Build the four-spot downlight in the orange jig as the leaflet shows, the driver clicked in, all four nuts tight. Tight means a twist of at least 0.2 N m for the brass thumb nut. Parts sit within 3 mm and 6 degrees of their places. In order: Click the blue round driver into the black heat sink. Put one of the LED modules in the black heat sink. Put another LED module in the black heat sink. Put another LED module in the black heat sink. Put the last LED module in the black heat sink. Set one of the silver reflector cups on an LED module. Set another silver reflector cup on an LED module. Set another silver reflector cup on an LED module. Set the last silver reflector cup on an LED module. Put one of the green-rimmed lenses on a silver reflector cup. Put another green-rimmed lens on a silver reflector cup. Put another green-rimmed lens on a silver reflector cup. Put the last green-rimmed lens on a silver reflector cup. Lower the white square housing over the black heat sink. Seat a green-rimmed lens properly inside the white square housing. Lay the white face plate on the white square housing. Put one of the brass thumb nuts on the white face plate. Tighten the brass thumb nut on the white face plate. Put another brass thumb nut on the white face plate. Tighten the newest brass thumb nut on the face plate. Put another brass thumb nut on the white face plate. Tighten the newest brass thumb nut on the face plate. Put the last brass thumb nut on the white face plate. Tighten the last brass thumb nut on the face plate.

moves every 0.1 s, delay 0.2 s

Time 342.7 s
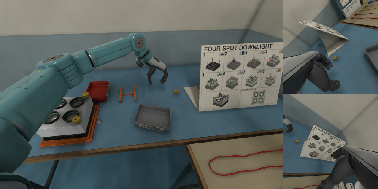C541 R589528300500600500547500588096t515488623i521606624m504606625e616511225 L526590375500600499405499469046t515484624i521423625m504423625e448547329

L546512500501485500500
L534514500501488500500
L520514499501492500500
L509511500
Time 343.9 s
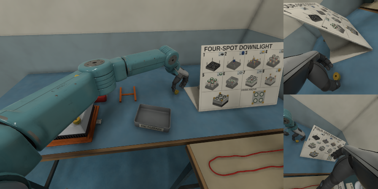C541 R589528300500600500547500588096t515488623i521606624m504606625e616511225 L550600375500600500417500444046t515484624i521423625m504423625e468551325

L500510500t500491500i500507500m500507500
L500506499t500488500i500511500m500511500
L499503500t500489500i500511500m500511500
L500502500t500501500i501500500m500499500
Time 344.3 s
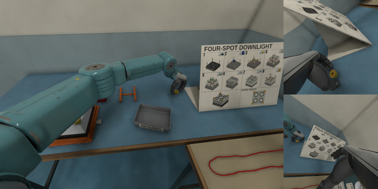C541 R589528300500600500547500588096t515488623i521606624m504606625e616511225 L550605375500600500417501444040t515481624i521425625m504425625e468553325

L500501500t500495499i500503500m500501500
Lt501489497i500507498m500503499
Lt501484496i500510497m500507498
Lt501491498i500506498m500504499
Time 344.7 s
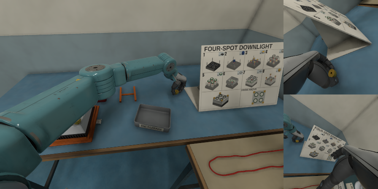C541 R589528300500600500547500588096t515488623i521606624m504606625e616511225 L550606375500600500417500444026t515473624i521432625m504432625e468554325

Lt500492498i500505499m500504499
hold
Lt500491498i499506499m500505499
Lt501490497i499507498
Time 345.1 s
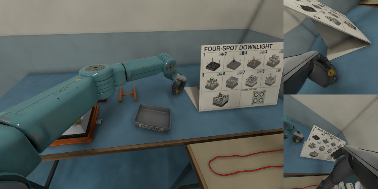C541 R589528300500600500547500588096t515488623i521606624m504606625e616511225 L550606375500600500417500444017t516468623i521437624m504435625e468554325

Lt501489497m501505499
Lt501488496i500507498m501506498
hold
hold
